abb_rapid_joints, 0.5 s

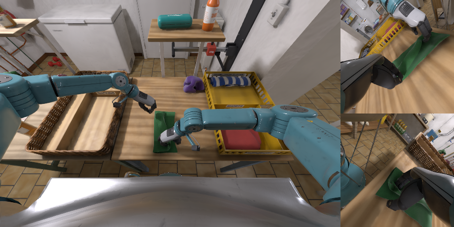R joints 62 28 -94 112 56 -55 -2, 307 -5 28, 0 -14 -99, 0 99 -14, 48, tips 15 15 124, 21 77 125, 4 79 125. L joints 83 37 -104 85 112 -43 -56, 474 117 66, 1 4 -100, -1 100 4, 0, tips 14 -45 122, 21 -52 125, 4 -51 124. Torso joints 340. Base. Head 0 57. Camera 126 0 582, 54 0 -84, 0 -100 0
T_ROB_R: MoveAbsJ [62.0,27.6,-94.3,112.4,55.7,-55.1,-2.4], vmax, fine, tool0;
T_ROB_R: g_MoveTo 47.9;
T_ROB_R: Set_thumb [14.6,15.3,124.5];
T_ROB_R: Set_index [21.1,77.3,125.4];
T_ROB_R: Set_middle [4.1,79.1,124.8];
T_ROB_L: MoveAbsJ [82.9,36.6,-104.2,85.3,111.5,-42.8,-56.2], vmax, fine, tool0;
T_ROB_L: g_MoveTo 0.0;
T_ROB_L: Set_thumb [13.9,-44.9,122.0];
T_ROB_L: Set_index [21.1,-52.0,124.6];
T_ROB_L: Set_middle [3.8,-51.4,124.0];
Set_torso [340.3];
Set_base [0.0,0.0,0.0];
Set_head [0.0,57.3];

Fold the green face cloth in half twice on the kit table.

T_ROB_R: MoveAbsJ [62.1,27.3,-94.2,112.3,55.7,-55.3,-2.3], vmax, fine, tool0;
T_ROB_R: g_MoveTo 49.2;
T_ROB_R: Set_thumb [15.6,14.3,124.5];
T_ROB_R: Set_index [21.2,77.2,125.4];
T_ROB_R: Set_middle [4.1,79.1,125.7];
T_ROB_L: MoveAbsJ [85.2,36.9,-111.5,96.3,103.2,-34.0,-43.6], vmax, fine, tool0;
T_ROB_L: Set_thumb [16.5,-53.9,118.5];
T_ROB_L: Set_index [20.2,-44.3,121.5];
T_ROB_L: Set_middle [4.0,-48.8,122.9];
Set_base [0.0,-0.1,0.0];
